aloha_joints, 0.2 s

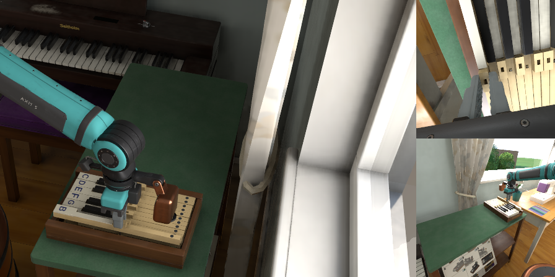R joints 33 9 98 0 73 -12, 626 -373 94, 0 0 -100, 37 93 0, 12. Camera 577 -1300 1137, 18 74 -65, 98 -17 9
[0.583, 0.155, 1.717, 0.000, 1.267, -0.201, 0.11]

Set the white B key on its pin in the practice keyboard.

[0.584, 0.157, 1.726, 0.000, 1.254, -0.202, 0.00]
